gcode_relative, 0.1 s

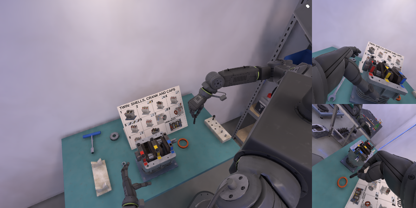R 377 -175 305, 0 0 -100, 34 94 0, 3, tips 13 28 105, 13 50 106, 6 38 53, -9 36 47, -18 35 43. L 417 205 227, 13 -92 -36, -98 -7 -19, 81, tips 12 25 95, 18 -104 95, 3 -104 96, -10 -104 93, -24 -101 75. Base. Camera 138 363 976, 48 -50 -72, -75 -66 -4

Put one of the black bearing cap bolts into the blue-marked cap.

T1 G91 G1 X-0.5 Y19.5 Z3.7 A-0.2 B0.0 C0.4 S0.0
